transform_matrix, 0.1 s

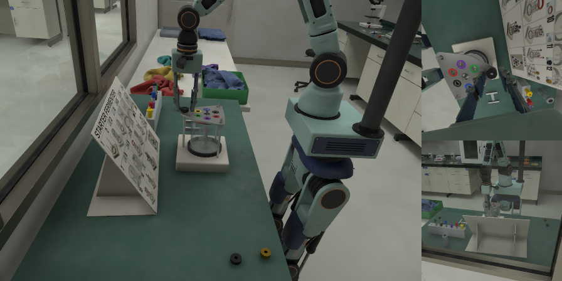R 471 -48 210, 0 0 -100, 100 9 0, 38. Base. Camera 451 933 642, -7 -86 -50, -100 4 8
matrix: -0.089 0.996 0.001 0.471 0.996 0.089 -0.002 -0.048 -0.002 0.001 -1.000 0.210; gripper: 0.038
base: 0.000 0.000 0.000

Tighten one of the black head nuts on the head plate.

matrix: -0.532 0.847 0.002 0.471 0.847 0.532 -0.001 -0.048 -0.002 0.001 -1.000 0.210
